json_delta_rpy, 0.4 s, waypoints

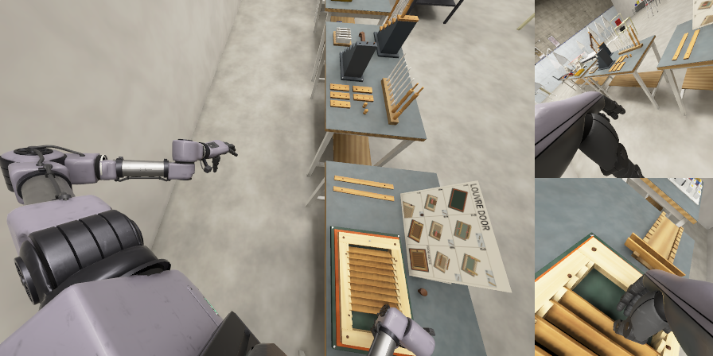R 335 -465 49, 35 23 -91, -74 -53 -42, 14, tips 15 32 124, 22 62 126, 5 62 125, -12 41 61, -27 39 55. L 361 437 260, 0 0 -100, -100 0 0, 96, tips 15 12 123, 26 -105 124, 5 -106 125, -16 -106 122, -40 -102 103. Base. Camera 204 40 954, 30 27 -92, 67 -74 0

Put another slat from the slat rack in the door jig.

{"right": {"position": {"x": -30.3, "y": -16.4, "z": 36.8}, "rotation": {"roll": 0.8, "pitch": 0.1, "yaw": 0.0}, "thumb": {"thumb_x": 0.1, "thumb_y": 0.4, "thumb_z": -0.4}, "index": {"index_x": 0.5, "index_y": 0.2, "index_z": 0.0}, "middle": {"middle_x": 0.0, "middle_y": 0.2, "middle_z": 0.0}, "ring": {"ring_x": 0.0, "ring_y": -1.0, "ring_z": 5.0}, "little": {"little_x": 0.0, "little_y": -1.0, "little_z": 4.0}}, "base": {"forward": 0.0, "left": 0.3, "turn_left": 0.0}}
